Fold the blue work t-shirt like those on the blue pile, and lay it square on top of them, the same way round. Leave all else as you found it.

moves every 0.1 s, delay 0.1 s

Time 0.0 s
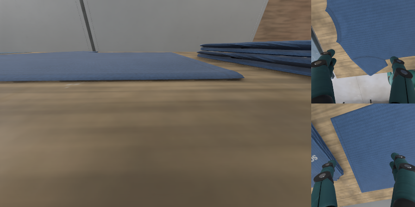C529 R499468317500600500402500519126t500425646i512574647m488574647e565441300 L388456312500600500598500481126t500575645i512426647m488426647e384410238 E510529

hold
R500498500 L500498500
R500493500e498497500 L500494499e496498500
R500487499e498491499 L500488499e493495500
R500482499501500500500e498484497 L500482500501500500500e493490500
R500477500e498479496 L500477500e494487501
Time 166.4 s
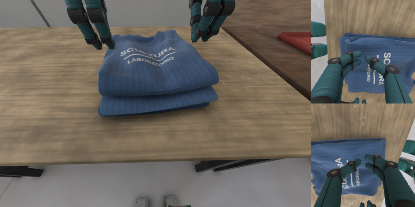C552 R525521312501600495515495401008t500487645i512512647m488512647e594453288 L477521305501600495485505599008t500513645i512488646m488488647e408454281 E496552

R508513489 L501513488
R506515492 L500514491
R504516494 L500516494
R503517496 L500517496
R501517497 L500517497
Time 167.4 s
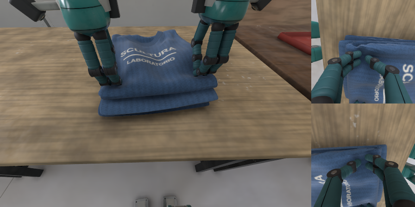C552 R528538307501600495515495401008t500487645i512512647m488512647e597461288 L478538299500600495485505599008t500513645i512488646m488488647e408463281 E496552

R501505497 L500505498
R501502496 L501502496
R501502495 L501502494i500499501
R501502494 L501502493
R501502493 L501502492
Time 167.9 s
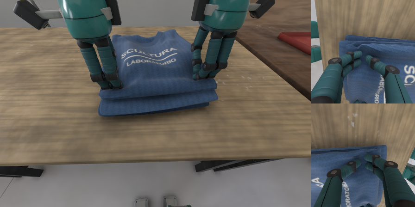C552 R528539305501600495515495401006t500487645i512510646m488511646e597462287 L478539298501600496485504599007t500514645i512490646m488489646e407463281 E496552

R501502493i500503501m500501501 L500502492i500497502
R502502493 L500502493499500500500
R502502494i500504501m500502501 L500502494t500499500i500496501m500498501
L500502495i500496501
Rt500500501i500505502
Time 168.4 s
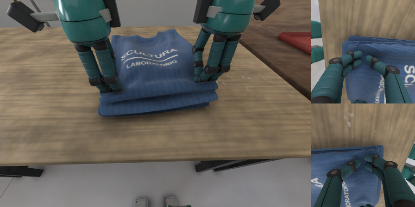C552 R529539303500600495515495401006t500487645i512510646m488510646e598462287 L478539296501600496485504599008t500514646i512490646m488489646e407464281 E496552

Rm500504502 Lt500498500i500495502m500497501
Ri500505502
hold
R501500497m500504501 L500500497t500498500m500497502
R501497496i500505502 L501497496
R501492496t500501499 L501493496t500498499
R501487498i500504501 L500488497t500498499
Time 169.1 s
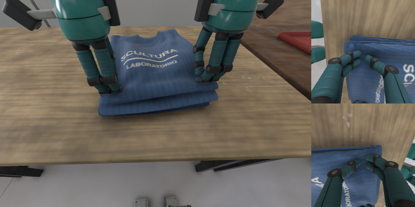C552 R529537302501600495515495401010t500487646i512514647m488513647e599461287 L478537295501600495485505599009t500513646i512486648m488487648e407463281 E496552

R501483499i500502500m500501500 L499483499t500499499m500499500
R500480499i500498499m500499500 L499480500t500501500i500501499m500501499
R500478500i500497499m500498499 L499479500i500503499
R501478501i500497499 L500479499
R502479502 L498478500
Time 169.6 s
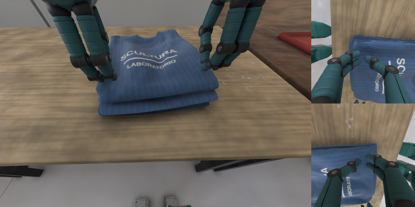C552 R529526302501600495515495401009t500487645i512513647m488513647e600455286 L478527294501600495485505599008t500512645i512487647m488487647e406457280 E496552

R502479503t500499500m500499500 L496478502
R502480504i500499500e501486498 L495479503
R502480505 L494480503
R503479507 L492481504
R505479508 L490480507e494486494
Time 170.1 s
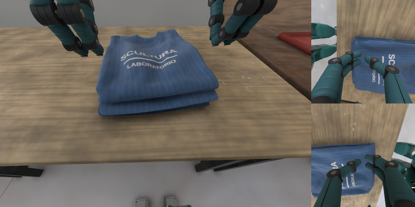C552 R530516304501600495515495401009t500487645i512512647m488512647e601450285 L476516295501600495485505599008t500513645i512488647m488488647e404452279 E496552

R506481508 L490481507
R505484508 L492483506
R503488506 L494488505
R502491505 L495491504
R502495503 L497495502
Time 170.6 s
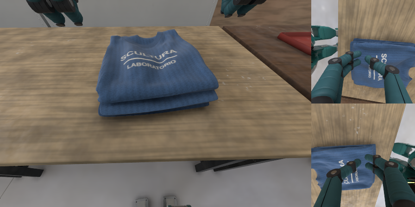C552 R533507308501600495515495401008t500487645i512512647m488512647e602445283 L471507299501600495485505599008t500513645i512488647m488488647e400446276 E496552

hold
hold
R502499500t500498500i500502500m500502500 L498499500t500502501i500499500m500499500
R504497501t500490500i500510500m500510500 L495497499t500510501i500490500m500491500
R506495502t500482500i500519500m500519500 L490494499t500519500i500482500m500482500
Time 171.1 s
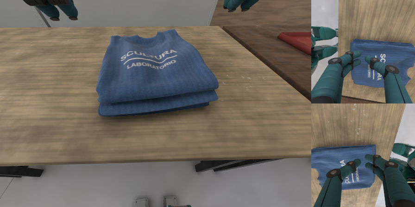C552 R534506309501600495515495401013t500484645i512514647m488514647e602445283 L470506299501600495485505599012t500515646i512486647m488486647e400445275 E496552

R509494502t500476500i500521500m500522500 L486493498t500523500i500476500m500479500
R512493503501500500500t500473500i500525500m500525500 L483492497t500527499i500472499m500475500
R513492505t500472500i500529500m500529500 L480493497501500500500t500528499i500471499m500471499
R514492505t500473500i500528500m500528500 L477493498t500529499i500471499m500469499
R515493504501500500500t500472500i500528500m500528500 L475493498t500529500i500476501m500474500
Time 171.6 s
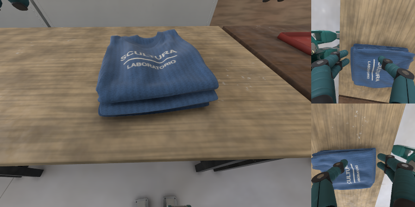C552 R540502310501600496515496401089t500446646i512552648m488552648e606443280 L460502298501600496485504599089t500554646i512448647m488449647e392443269 E496552

R516494504t500480500i500522499m500522499 L473494497501500500500t500518501i500482500m500481500
R517495504501500500500t500491500 L472495497t500511500i500490500
R517495503501500500500t500495499i500506499 L469495496501500501500t500504499i500493499m500492499
R516495502501500500500t500497499 L468495495501500501500t500503499
R515496502502500500500t500498499e510495490 L468496494i500497500
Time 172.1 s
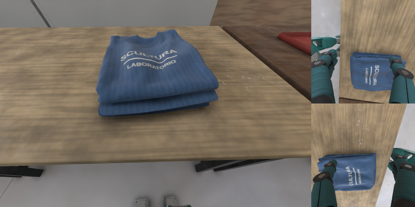C552 R548499312500600498515498401126t500426646i512574647m488574647e611443276 L446499296500600498485502599126t500574646i512428647m488428647e383442260 E496552

R515498502e510495490 L470497494501500500500
R512499501501500500500 L476498495
R509500501 L483500496501500501500
L492500499
L498500500
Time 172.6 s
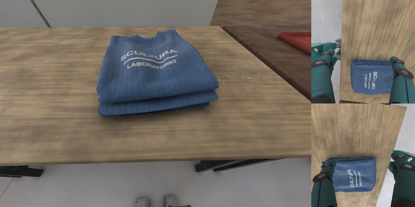C552 R554498313500600500515500401126t500425645i512574647m488574647e616441271 L433498294500600500485500599126t500575645i512426647m488426646e375441247 E496552

R500500500
L500500500
hold
hold
hold
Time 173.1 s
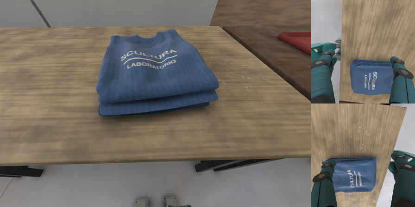C552 R554498313500600500515499401126t500425645i512574647m488574647e616441271 L433498294500600500485500599126t500575645i512426647m488426646e375441247 E496552

hold
hold
hold
hold
hold
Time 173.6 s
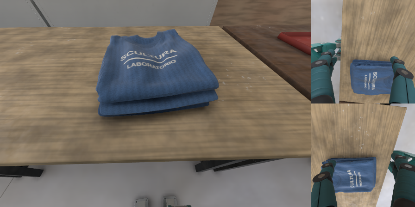C552 R554498313500600500515499401126t500425645i512574647m488574647e616441271 L433498294500600500485500599126t500575645i512426647m488426646e375441247 E496552

done
